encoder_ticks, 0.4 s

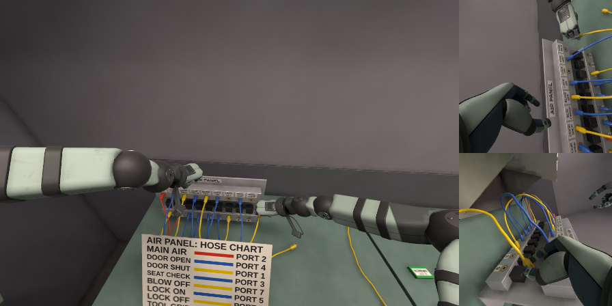R joints 107 38 47 100 5 -11 -120, 534 -76 1007, 39 15 -91, -3 99 15, 3, tips 13 27 104, 13 49 105, 6 38 53, -8 36 47. L joints 155 36 41 128 43 10 -55, 497 180 1202, 35 32 -88, -77 63 -8, 17, tips 12 -19 105, 13 -60 105, 5 -36 62, -8 -34 55. Torso joints 839. Base. Camera 142 9 1590, 81 9 -58, 11 -99 0
3262,2484,2583,3191,2103,1926,683,3,13,27,104,13,49,105,6,38,53,-8,36,47,3814,2462,2513,3504,2540,2164,1428,17,12,-19,105,13,-60,105,5,-36,62,-8,-34,55,839,0,0,2048

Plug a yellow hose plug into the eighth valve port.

3186,2441,2589,3123,2082,1905,683,0,14,37,101,15,39,103,6,38,53,-8,36,47,3815,2463,2513,3504,2541,2163,1427,17,12,-18,105,13,-60,105,5,-36,63,-8,-34,54,839,0,0,2048
